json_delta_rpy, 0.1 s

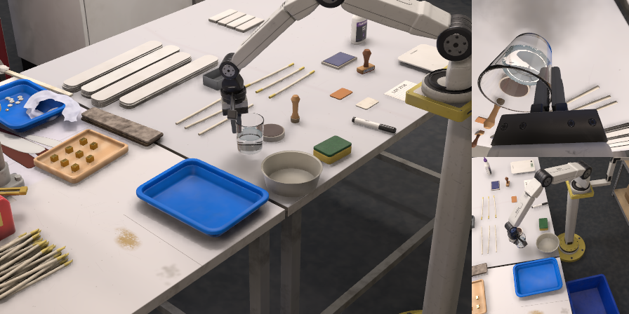R 371 -483 83, -3 4 -100, 74 -67 -5, 3. Camera 1726 822 1160, -61 -59 -53, -68 73 -2

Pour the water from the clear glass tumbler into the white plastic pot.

{"arm": {"position": {"x": 0.3, "y": 0.6, "z": 13.8}, "grip": 0.00}}
